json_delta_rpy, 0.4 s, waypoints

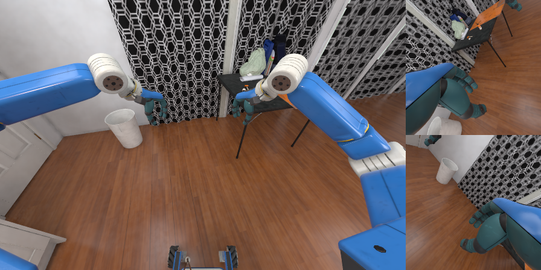R 567 -150 1023, 1 0 -100, 91 42 1, 39, tips 15 20 124, 21 74 125, 4 74 125. L 568 171 1023, 0 0 -100, -90 43 0, 40, tips 15 -19 124, 21 -74 125, 4 -75 125. Base. Head 0 43. Camera 136 -2 1336, 73 0 -68, 0 -100 0

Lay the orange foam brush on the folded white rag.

{"right": {"position": {"x": 0.3, "y": 0.7, "z": -0.1}, "rotation": {"roll": -0.1, "pitch": 0.2, "yaw": 0.4}, "thumb": {"thumb_x": 0.1, "thumb_y": 0.2, "thumb_z": 0.0}, "index": {"index_x": 0.0, "index_y": 0.1, "index_z": 0.0}, "middle": {"middle_x": 0.0, "middle_y": 0.3, "middle_z": 0.1}}, "left": {"position": {"x": 0.3, "y": 0.6, "z": -0.4}, "rotation": {"roll": -0.2, "pitch": 0.0, "yaw": -0.7}, "thumb": {"thumb_x": 0.1, "thumb_y": 0.3, "thumb_z": 0.0}, "index": {"index_x": 0.0, "index_y": -0.1, "index_z": 0.0}, "middle": {"middle_x": 0.0, "middle_y": -0.1, "middle_z": 0.0}}, "base": {"forward": 56.9, "left": 42.7, "turn_left": -3.5}, "head": {"pan": -0.1, "tilt": 0.0}}
